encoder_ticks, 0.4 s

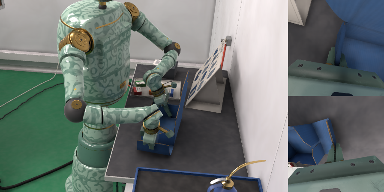R joints 47 51 -58 96 106 -95 53, 429 -257 914, -7 28 -96, 19 -94 -29, 2. L joints 54 24 -96 112 55 -112 142, 382 74 876, 49 9 -87, 21 -98 2, 9. Torso joints 414. Base. Camera 920 -1424 1912, -36 78 -51, 90 43 3
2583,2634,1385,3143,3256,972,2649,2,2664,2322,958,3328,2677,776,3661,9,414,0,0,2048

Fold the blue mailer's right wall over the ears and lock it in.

2688,2583,1274,3239,3193,800,2924,0,2661,2323,953,3321,2665,791,3657,0,414,0,0,2048
